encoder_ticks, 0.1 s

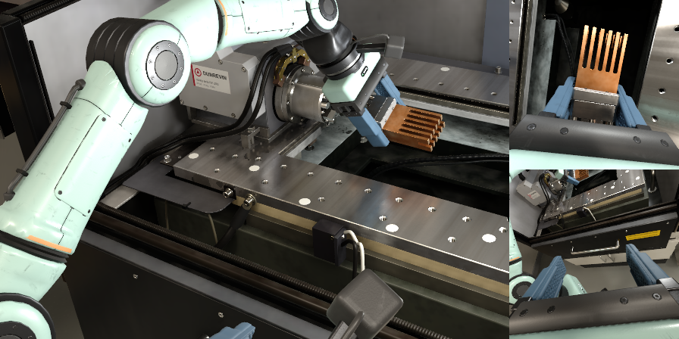R joints -4 -25 4 130 40 53 116, 260 -60 1179, 31 77 -56, 79 -54 -29, 94. L joints 29 33 -12 57 16 53 83, 516 542 1012, 50 -1 -86, -65 -66 -38, 58. Torso joints 340. Camera 207 -373 1546, 9 84 -53, 98 -16 -10
2005,1768,2094,3532,2502,2647,3363,94,2376,2425,1913,2696,2232,2647,2989,58,340

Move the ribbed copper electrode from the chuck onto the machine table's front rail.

2005,1765,2092,3535,2502,2648,3361,94,2342,2352,1901,2795,2219,2749,3054,48,340
